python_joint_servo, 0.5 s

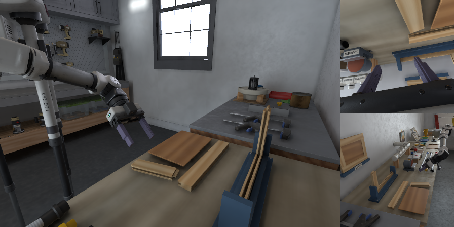R joints -7 102 -108 115 -135 84 -72, 618 439 954, 72 23 -65, -36 93 -6, 75. Torso joints 684. Base. Camera 1089 276 1188, -83 48 -30, 50 87 0
arm.servo_j([-0.118, 1.776, -1.885, 2.001, -2.357, 1.471, -1.255])
arm.gripper.move(0.075)
torso.move(0.684)
base.move(0.000, 0.000, 0.000)

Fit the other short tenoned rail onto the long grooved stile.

arm.servo_j([-0.079, 1.706, -1.868, 2.147, -2.281, 1.298, -1.392])
